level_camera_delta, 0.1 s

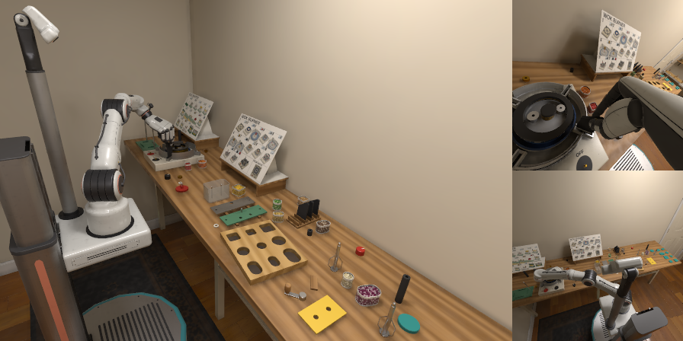R -503 594 1649, 10 98 15, 97 -6 -25, 0, tips 22 55 176, 23 78 178, 9 64 89, -15 61 79, -31 59 73. Base. Camera 748, 2 41 91, 100 -5 0

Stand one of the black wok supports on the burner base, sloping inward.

R501500500t503530488i505470486m500500500r500500500l501500501 B500500500
